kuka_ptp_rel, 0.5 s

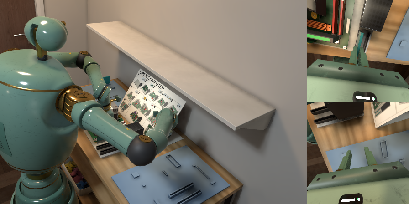R joints 87 95 -92 121 121 -77 -31, 362 -387 141, 10 33 -94, 96 -27 1, 39. L joints 95 -16 -98 100 110 -103 133, 292 -147 137, 13 -3 -99, -28 -96 -1, 6. Torso joints 302. Base. Camera -404 -942 964, 68 51 -53, 66 -75 11

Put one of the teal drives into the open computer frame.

R: PTP_REL {A1 0.00, A2 -0.07, A3 -0.01, A4 -0.05, A5 0.00, A6 -0.01, A7 0.02}
L: PTP_REL {A1 -2.24, A2 -0.24, A3 -2.05, A4 -0.87, A5 -2.98, A6 1.51, A7 -0.70}
L: GRIP(0.0)
